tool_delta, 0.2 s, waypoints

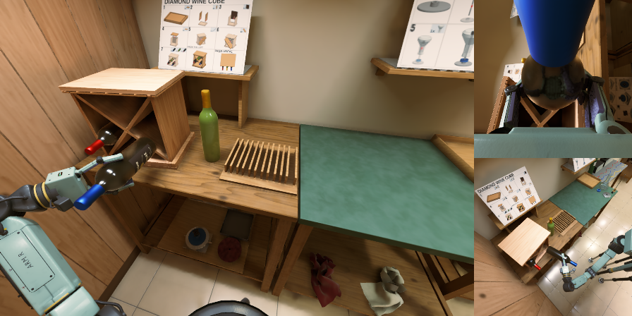R -331 352 380, 81 5 59, 4 99 -15, 72. Base. Camera 508, 0 63 78, 100 0 0

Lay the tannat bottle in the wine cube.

R491498495504506513491
